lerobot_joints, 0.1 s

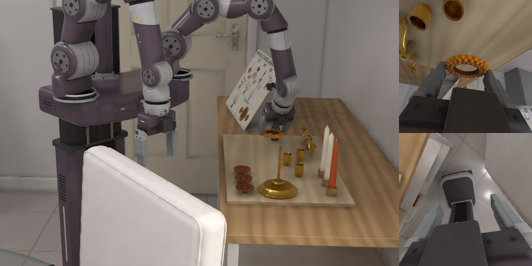R joints -14 16 27 123 0 14 14, 328 -122 196, 0 0 -100, 0 -100 0, 94. L joints 36 42 31 93 -52 40 -22, 260 476 119, -45 30 -84, -57 -82 1, 76. Torso joints 805. Base. Camera 1423 -1092 751, -66 68 -32, 71 70 2
{"right_j1.pos": -13.8, "right_j2.pos": 15.6, "right_j3.pos": 27.0, "right_j4.pos": 123.5, "right_j5.pos": -0.2, "right_j6.pos": 14.0, "right_j7.pos": 14.1, "right_grip.pos": 100, "left_j1.pos": 36.0, "left_j2.pos": 42.0, "left_j3.pos": 30.6, "left_j4.pos": 92.6, "left_j5.pos": -52.5, "left_j6.pos": 40.2, "left_j7.pos": -22.3, "left_grip.pos": 81, "t1.pos": 805.0, "forward.pos": 0.0, "left.pos": 0.0, "turn_left.pos": 0.0}

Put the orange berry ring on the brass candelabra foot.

{"right_j1.pos": -13.8, "right_j2.pos": 15.6, "right_j3.pos": 27.0, "right_j4.pos": 123.5, "right_j5.pos": 0.0, "right_j6.pos": 13.9, "right_j7.pos": 13.9, "right_grip.pos": 100, "left_j1.pos": 27.1, "left_j2.pos": 37.6, "left_j3.pos": 30.8, "left_j4.pos": 96.3, "left_j5.pos": -52.0, "left_j6.pos": 40.6, "left_j7.pos": -23.0, "left_grip.pos": 70, "t1.pos": 805.0, "forward.pos": -0.1, "left.pos": 0.1, "turn_left.pos": 0.0}
